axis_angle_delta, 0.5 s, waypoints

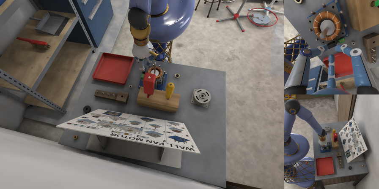R 380 21 113, 0 3 -100, 56 -83 -2, 24, tips 0 -20 147, 17 10 146, -18 10 147. Base. Camera 800 142 688, -41 -14 -90, -23 97 -5

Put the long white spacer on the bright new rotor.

position: 2.1 -4.7 1.7; rotation: -0.03 -0.01 1.00 21.9; thumb: 0.0 0.0 0.0; index: 0.0 0.0 0.0; middle: 0.1 0.0 0.0
